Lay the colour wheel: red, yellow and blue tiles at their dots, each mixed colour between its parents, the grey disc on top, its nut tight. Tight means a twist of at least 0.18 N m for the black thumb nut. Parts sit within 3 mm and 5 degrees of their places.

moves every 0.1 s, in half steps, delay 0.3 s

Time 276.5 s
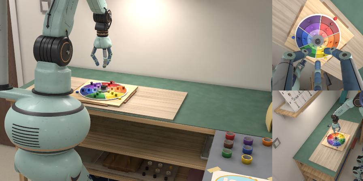C521 R459634705500600500598500481040t500472647i524514646m476514646e438510647

done
